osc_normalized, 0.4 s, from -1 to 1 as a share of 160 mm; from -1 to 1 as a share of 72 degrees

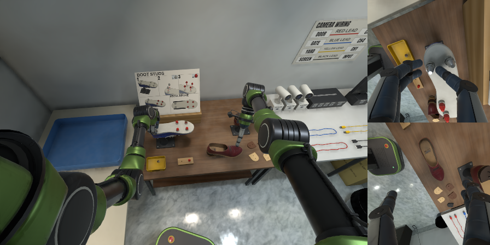R 672 -116 1065, 0 0 -100, 100 0 0, 126, tips 0 -75 146, 12 74 147, -12 74 147. L 625 353 966, -3 -1 -100, 100 -3 -3, 25, tips 0 22 146, 12 -20 146, -12 -21 147. Base. Camera 107 22 1817, 58 17 -80, 28 -96 0

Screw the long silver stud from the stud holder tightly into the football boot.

[0.000, 0.000, 0.000, 0.000, 0.000, 0.000, -1.00, 0.000, 0.000, 0.000, 0.000, 0.000, 0.000, 0.000, 0.000, 0.000, 0.002, 0.005, 0.001, -0.002, 0.000, 0.008, 0.71, 0.000, -0.031, 0.000, 0.000, 0.027, -0.001, 0.000, 0.033, -0.001, 0.000, 0.000, 0.000]
